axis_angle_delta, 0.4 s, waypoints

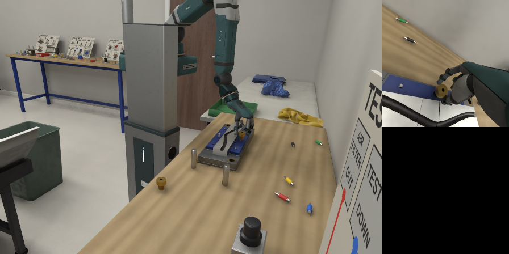R -11 -434 78, 0 0 -100, -20 -98 0, 7, tips -2 31 124, 33 61 125, 7 45 70. Base. Camera -973 -834 490, 77 53 -36, 58 -82 4

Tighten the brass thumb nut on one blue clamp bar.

rotation: 0.15 0.78 -0.61 0.1; gripper: 0.0; thumb: 0.9 0.7 0.0; index: -0.7 -0.8 -0.2; middle: 0.0 0.0 -0.1
base: 0.0 0.0 0.0
